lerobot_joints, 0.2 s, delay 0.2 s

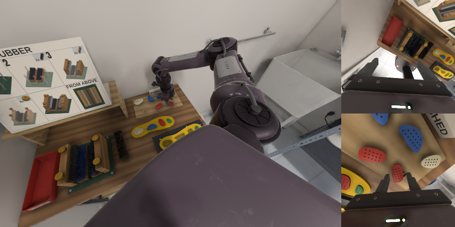R joints 90 62 -114 82 -74 -4 92, 458 -454 841, -9 -15 -98, 33 -94 12, 48. L joints 148 22 -139 81 -84 53 127, 523 232 1221, 0 0 -100, 0 -100 0, 110. Torso joints 746. Base. Head -49 54. Camera 104 -56 1447, 38 -44 -82, -75 -66 0
{"right_j1.pos": 89.7, "right_j2.pos": 62.0, "right_j3.pos": -114.0, "right_j4.pos": 82.0, "right_j5.pos": -73.6, "right_j6.pos": -3.6, "right_j7.pos": 91.7, "right_grip.pos": 43, "left_j1.pos": 147.9, "left_j2.pos": 22.5, "left_j3.pos": -139.4, "left_j4.pos": 80.6, "left_j5.pos": -83.8, "left_j6.pos": 53.4, "left_j7.pos": 127.2, "left_grip.pos": 100, "t1.pos": 745.9, "forward.pos": 0.0, "left.pos": 0.0, "turn_left.pos": 0.0, "pan.pos": -48.7, "tilt.pos": 54.5}

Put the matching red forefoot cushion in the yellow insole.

{"right_j1.pos": 89.2, "right_j2.pos": 61.9, "right_j3.pos": -114.0, "right_j4.pos": 82.0, "right_j5.pos": -73.2, "right_j6.pos": -3.7, "right_j7.pos": 91.8, "right_grip.pos": 43, "left_j1.pos": 147.9, "left_j2.pos": 22.4, "left_j3.pos": -139.4, "left_j4.pos": 80.6, "left_j5.pos": -83.8, "left_j6.pos": 53.5, "left_j7.pos": 127.2, "left_grip.pos": 100, "t1.pos": 745.9, "forward.pos": 0.1, "left.pos": 0.1, "turn_left.pos": 0.0, "pan.pos": -48.7, "tilt.pos": 54.5}
